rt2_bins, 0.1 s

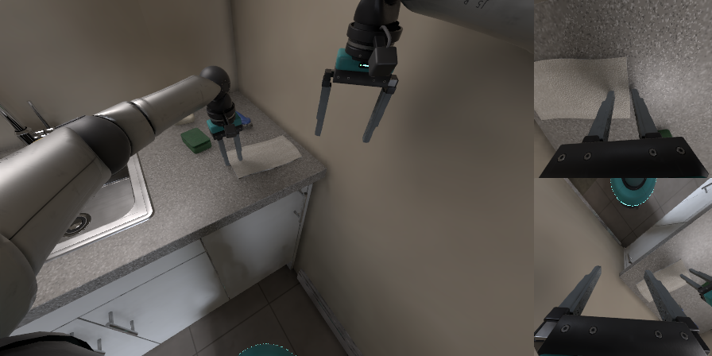R 461 -40 1121, 0 0 -100, 0 100 0, 80. L 530 233 934, 4 -5 -100, -65 76 -6, 30. Camera 87 19 1360, 67 16 -73, 24 -97 0

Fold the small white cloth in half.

0 128 128 128 128 128 128 0 127 128 126 128 128 128 158
